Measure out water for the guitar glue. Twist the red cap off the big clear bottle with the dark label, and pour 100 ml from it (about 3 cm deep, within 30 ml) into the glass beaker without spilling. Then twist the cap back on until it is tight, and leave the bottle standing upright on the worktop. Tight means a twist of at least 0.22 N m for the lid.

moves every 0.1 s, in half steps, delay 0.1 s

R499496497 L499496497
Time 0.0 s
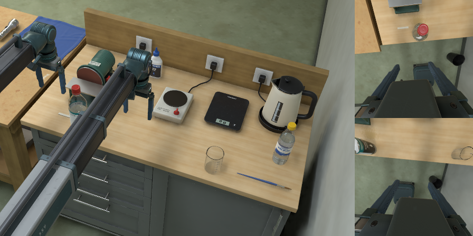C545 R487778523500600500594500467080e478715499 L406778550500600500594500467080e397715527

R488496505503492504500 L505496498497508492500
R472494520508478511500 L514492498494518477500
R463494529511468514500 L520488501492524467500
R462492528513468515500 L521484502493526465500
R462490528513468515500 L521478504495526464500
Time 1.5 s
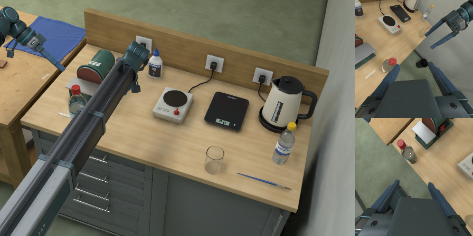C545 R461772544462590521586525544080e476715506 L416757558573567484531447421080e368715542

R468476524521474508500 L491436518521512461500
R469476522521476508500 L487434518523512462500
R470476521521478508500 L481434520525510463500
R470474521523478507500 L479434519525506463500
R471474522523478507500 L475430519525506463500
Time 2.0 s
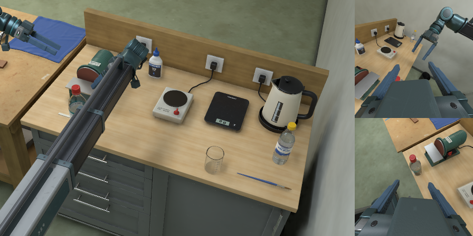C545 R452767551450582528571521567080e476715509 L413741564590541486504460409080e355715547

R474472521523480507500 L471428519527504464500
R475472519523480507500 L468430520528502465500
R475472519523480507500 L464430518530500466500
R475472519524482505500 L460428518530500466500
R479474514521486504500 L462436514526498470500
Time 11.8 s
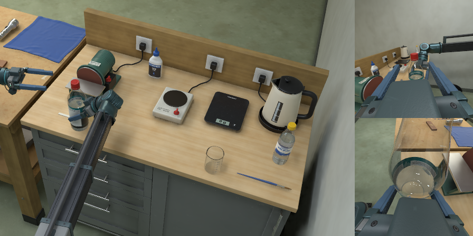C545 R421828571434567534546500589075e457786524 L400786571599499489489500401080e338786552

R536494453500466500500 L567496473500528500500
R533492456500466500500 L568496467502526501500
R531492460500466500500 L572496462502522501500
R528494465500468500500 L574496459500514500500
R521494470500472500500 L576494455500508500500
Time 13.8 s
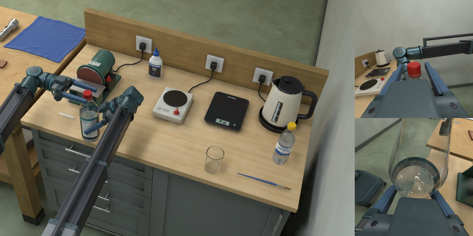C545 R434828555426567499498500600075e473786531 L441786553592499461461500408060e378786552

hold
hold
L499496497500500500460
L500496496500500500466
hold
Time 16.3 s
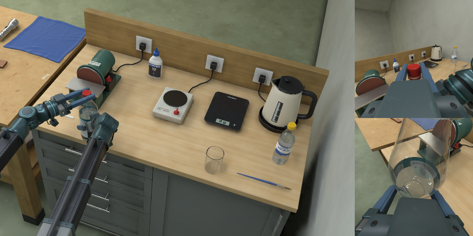C545 R435828558462567564586501550075e453786492 L441785557579498561561500421033e383786495

R503494499501536498500 L495496502500464500500
R502494496501522498500 L496496498499476497500
R502494496 L499496497
hold
hold
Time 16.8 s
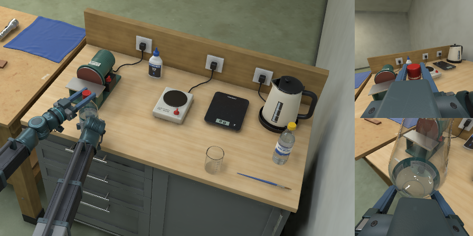C545 R435828558479567571596501528075e445786488 L440784558562497579579500438033e391786485

L501498498498500499526
hold
R498492499503494499500 L501496498500506500500
R497494496501484498500 L502496496500516500500
R498496495500470500500 L503496495500530500500
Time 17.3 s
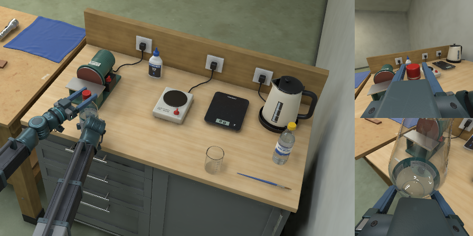C545 R435828558478567571596500530075e445786488 L441785558563498578578500437052e391786486

R496494496500458500500 L506496492500544500500
R496494496500452500500 L506496492500550500500
R496494496500450500500 L504496491500550500500
R498494495500450500500 L504494488501550498500
R496494494500450500500 L504494488501550498500
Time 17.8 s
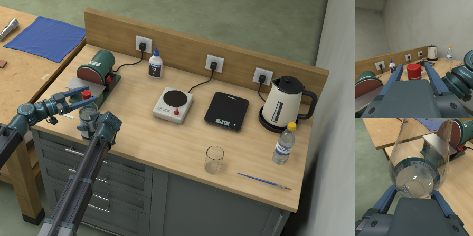C545 R434828557453567558578500563075e458786496 L442785556587498549549500413059e380786502

R496494494500450500500 L503496490500550500500
R498494495500450500500 L501496489500550500500
R499494493500452500500 L500496487500550500500
R499494493500452500500 L500494487501550498500
R499494493500452500500 L499494488501550498500
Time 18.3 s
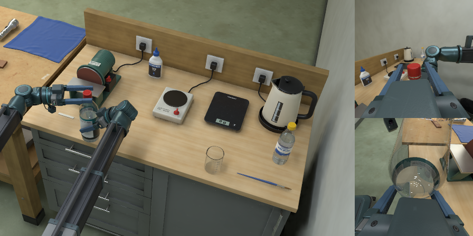C545 R434828556432567530540500591075e469786513 L442785554600498504504500400059e374786527

R499494493500452500500 L498496490500550500500
R499494493500458500500 L498496490500544500500
R501494494500466500500 L498494490503534499500
R500494496500482500500 L499494493503520499500
hold
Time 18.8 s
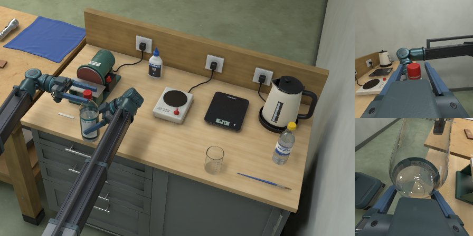C545 R434828555425567500500500600075e473786530 L442785552593498464464500407059e378786550

L500494496
hold
hold
hold
hold
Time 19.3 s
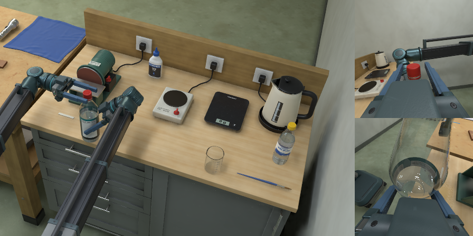C545 R433828555426567499498500600075e473786531 L442785552592498461461501408059e379786552

L502494496
R500492496
hold
hold
R501494498
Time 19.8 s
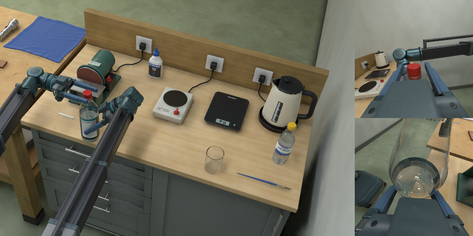C545 R433828555425566499499500600075e473786531 L442785552592498461461501408059e379786551

L501496498500500500460
L502494496500500500460
L501494494500500500460
L500494496
L499494497500500500460
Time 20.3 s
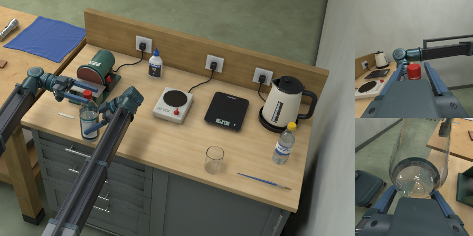C545 R433828555425567499499500600075e473786531 L442785552592498461461500408051e379786551

L501494498500500500463
hold
hold
hold
hold
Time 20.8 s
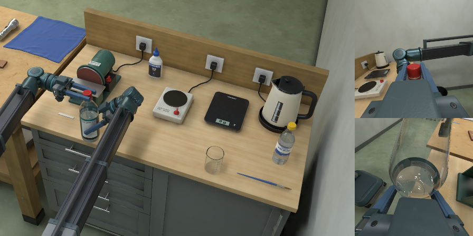C545 R433828555425567499498500600075e473786531 L442785552592498461461500408034e379786551

R500494500500516500500 L500494500500484500500
R500494500500532500500 L501494503500468500500
R501492498500538500500 L500492500500462500500
R502492501500538500500 L501492503498460499500
R501494503500538500500 L499494506498460499500
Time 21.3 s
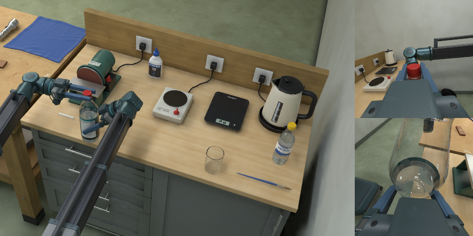C545 R433828555427567513517500598075e472786522 L443785552598498479479501402034e376786541

R501494503500538500500 L499494506498460499500
R502494501500538500500 L498494504498462499500
R502494501500538500500 L498494504498462499500
R502494501500538500500 L498494504498462499500
R502494501500538500500 L498494504500462500500
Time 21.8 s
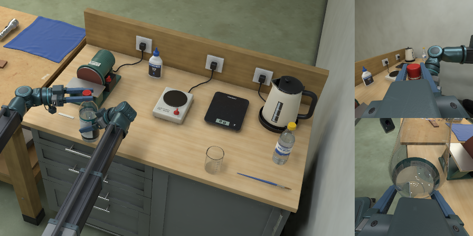C545 R434828556436567538551500586075e467786508 L443785554599498515515500401034e375786520

R502494501500538500500 L497494505500460500500
R503496499500538500500 L497494505498460499500
R503496499500538500500 L496496503498462499500
R503496499501538498500 L496494503500462500500
R503496499500538500500 L496492503501462498500
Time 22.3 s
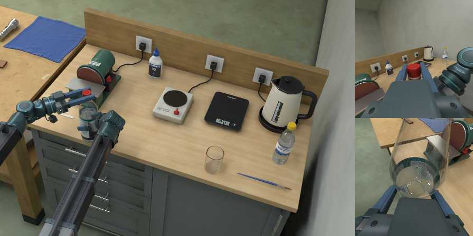C545 R434828557453566558578501562075e458786496 L442784556587497550550500413034e380786501

R503498499498538499500 L496492503501462498500
R503498499498538499500 L497490501502462496500
R501496498498536499500 L497490501502464496500
R501496498499522497500 L498492499503478499500
hold
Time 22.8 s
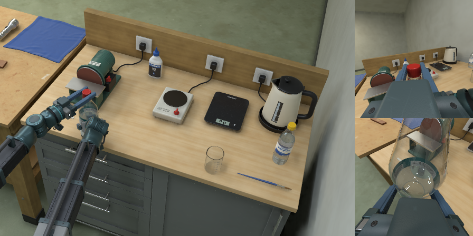C545 R435828558477566571595501530075e446786488 L441783558564495577577499436034e391786487

hold
hold
L502488496504500497500
L502478496507500495500
L502474496508500493500
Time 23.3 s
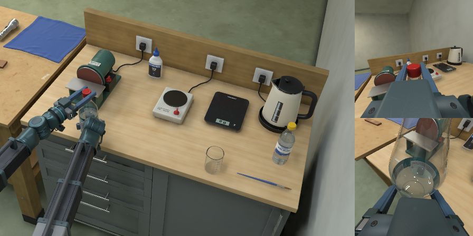C545 R435828558479566572596501528075e445786487 L440782558561494579579500439034e392786486

R502498496499500497500 L498472495508502493500
R517498493499504497500 L485478481507502495500
R538496490500508496500 L471484468506502496500
R562494484503514495500 L485490463503506499500
R577494480502516492500 L511496470500510500500
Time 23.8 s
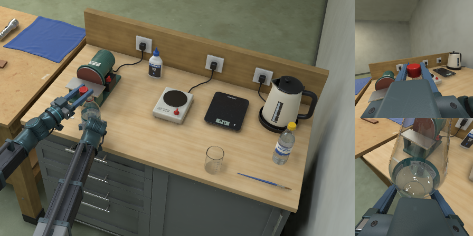C545 R438828557481567572597500526075e446786486 L438778556561487578579499438034e389786483

R584496479503516490500 L529502477499512502500
R584494479503518490500 L538508477498514504500
R583494476501518489500 L543516477495516506500
R581494476501516489500 L547522477492516507500
R583494476502516487500 L554528477491516509500
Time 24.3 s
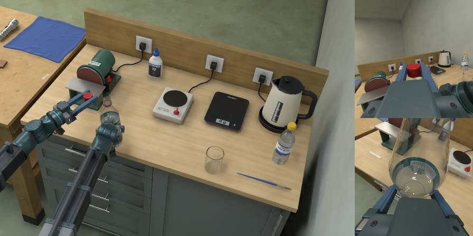C545 R459828552498567575599491511075e456786480 L444779549569489571572500430034e390786481

R583492476500516487500 L556532477490518511500
R582492474499516488500 L558536477488518514500
R580492473499516488500 L557538479488516514500
R579492470498516486500 L560538478490516515500
R579492470498516486500 L560540478489518517500
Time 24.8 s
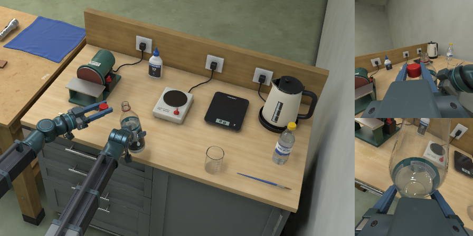C545 R484827546518566573598479494075e465786475 L460789543581505559559500419034e398786484

R579492468497516487500 L557540479489516517500
R579492466495516487500 L560540478489516517500
R576492464495516487500 L559538480492516516500
R577492462495516487500 L557536484492514516500
R575492461493516488500 L559536485492514516500
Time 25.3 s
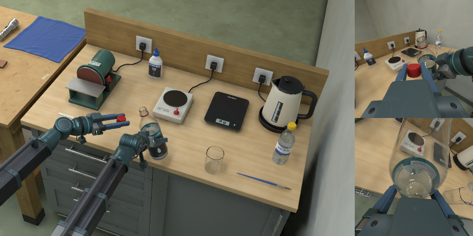C545 R507827537537565567592467481075e474786472 L477801537586523544546500411034e410786488

R576494459493518488500 L560534487492514516500
R574494459491518487500 L561530490495512515500
R573494456491516487500 L562528493496510513500
R572494453488516488500 L563526495496510513500
R569494451488518488500 L564522501496510512500
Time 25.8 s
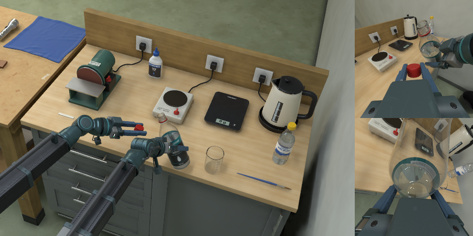C545 R528826526554564554584454470075e483785469 L494810535586539532535500406034e426785494

R568494449486518488500 L569518505496508509500
R567494446485518490500 L572516509496506509500
R564494447485518490500 L574512512499506506500
R560494447484518492500 L573506514500504504500
R554496449483520494500 L564502514499502502500
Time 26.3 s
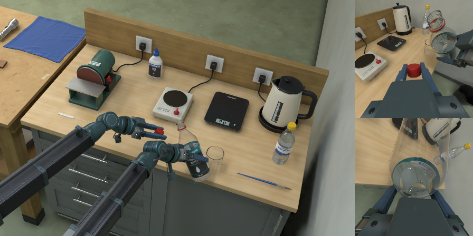C545 R547826513568564535573442464075e492786468 L514816537584548525528500404034e445786502

R553496446482520496500 L554498513
R553496443479520496500 L529496510500500500500
R553496439477522497500 L508494502
R548496439476524499500
R543496441477524502500
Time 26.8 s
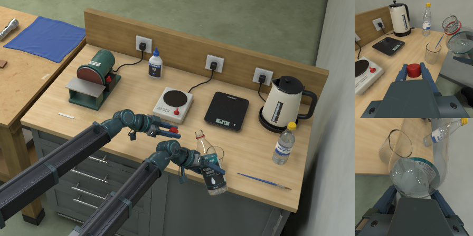C545 R563827498575565509564432463075e502786470 L526817540583550524527500404034e457786507

R536498444479522503500
R532496449478522505500
R520496463482518505500
R512494477489512504500
R504494488495506502500
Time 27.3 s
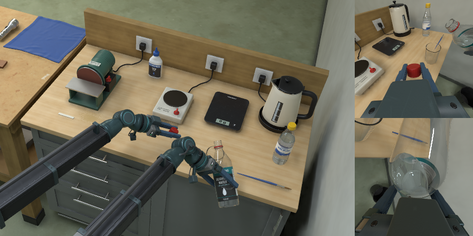C545 R573828484572567480558427465075e513786475 L526817540583550524527500404034e457786506

R498494495
hold
hold
hold
hold
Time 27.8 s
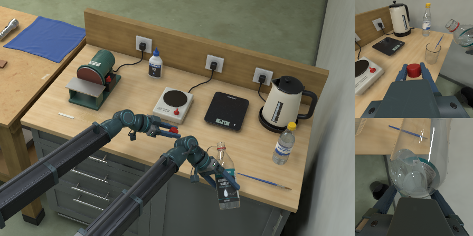C545 R574828483570567477558427465075e515786476 L526817540583550524527500404034e457786506

L496494500
L494494499
hold
hold
hold
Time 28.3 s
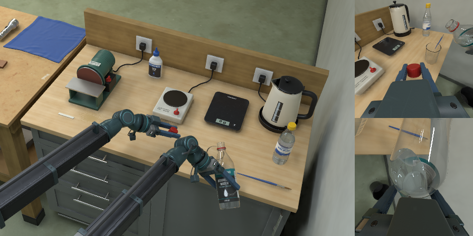C545 R574828483570567477558427465075e515786476 L525817540583550524527500404034e456786506

R499494493492496503500
R501496489483494507500
R499498493478492509500
R496498498479492510500
R495496502479494510500
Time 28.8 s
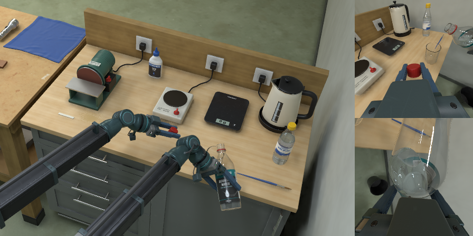C545 R575829481568568473563427475075e517786478 L525817540583550524527500404034e456786506

R494496504479494512500
R494496504479494512500
R496494500479496512500
R496492498479496512500
R497492496479496512500
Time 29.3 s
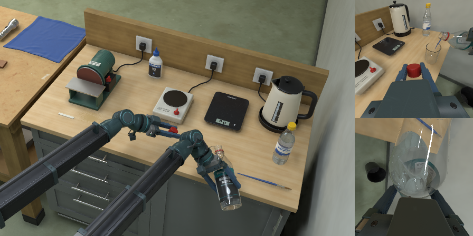C545 R574829482562569463572431493075e520786485 L525817540583550524527500404034e456786506

R498488495484498505500
R498484495489500499500
R496484496492500498500
R496486498494500499500
R496488498495500497500
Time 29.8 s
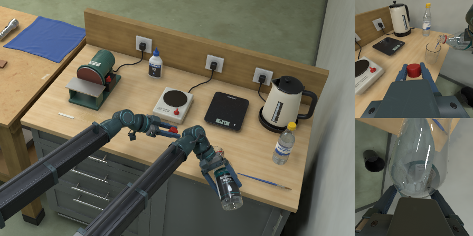C545 R574828481559566454576435504075e522786489 L525817540583550524527500404034e456786506

R496488498496500498500
R497488496496500498500
R496490498496500498500
R496490498
R498490499496500498500
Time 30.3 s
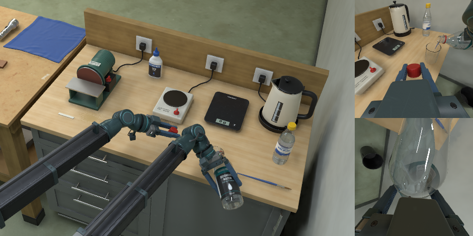C545 R574826481560564451575434506075e522786490 L525817540583550524527500404034e456786506

R498488499
R496488498496500498500
R496488498496500498500
R496490498
R496492498498500499500
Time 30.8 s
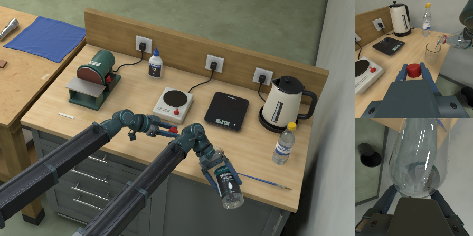C545 R574825481560562450575434509075e522786491 L525817540583550524527500404034e456786506

hold
hold
hold
hold
hold
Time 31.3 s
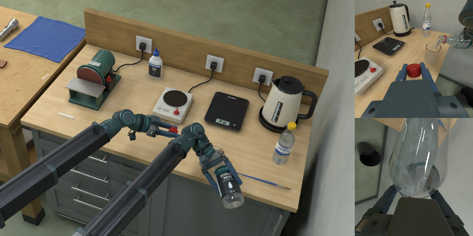C545 R574824481561561449574434509075e522786492 L525817540583550524527500404034e456786506

hold
hold
hold
hold
hold
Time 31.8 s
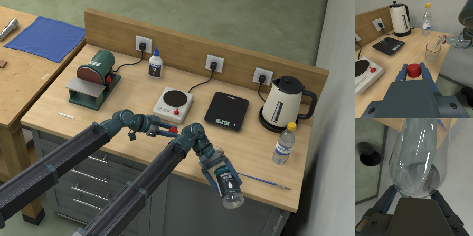C545 R574824481561561449574434509075e522786492 L525817540583550524527500404034e456786506

hold
hold
hold
hold
hold
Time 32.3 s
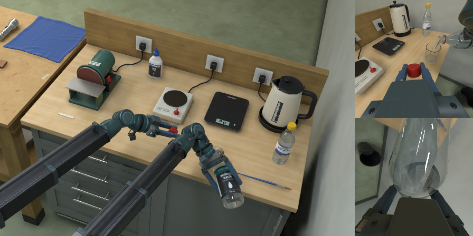C545 R574824481561561449574434509075e522786492 L525817540583550524527500404034e456786506

hold
hold
hold
hold
hold
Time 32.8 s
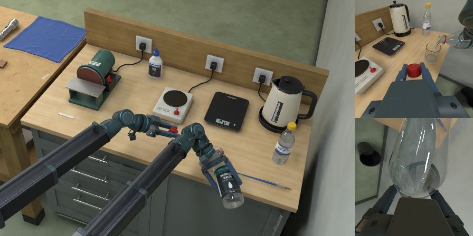C545 R574824481561561449574434509075e522786492 L525817540583550524527500404034e456786506

hold
hold
hold
hold
hold
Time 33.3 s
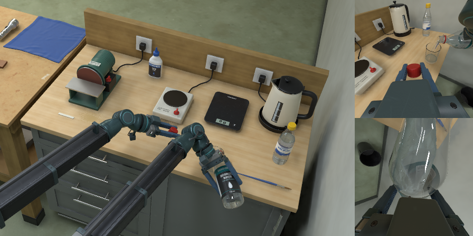C545 R574824481561561449574434509075e522786492 L525817540583550524527500404034e456786506

hold
hold
hold
hold
hold
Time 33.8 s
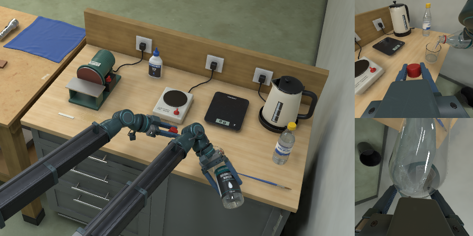C545 R574824481561561449574434509075e522786492 L525817540583550524527500404034e456786506

hold
hold
hold
hold
hold
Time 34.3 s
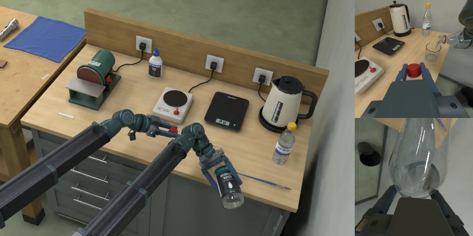C545 R574824481561561449574434509075e522786492 L525817540583550524527500404034e456786506

hold
hold
hold
hold
hold
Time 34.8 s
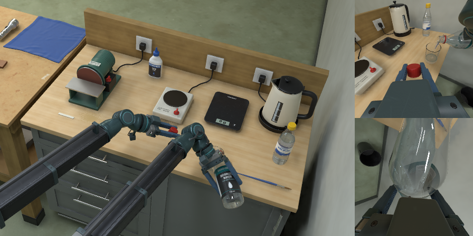C545 R574824481561561449574434509075e522786492 L525817540583550524527500404034e456786506

hold
hold
hold
hold
hold
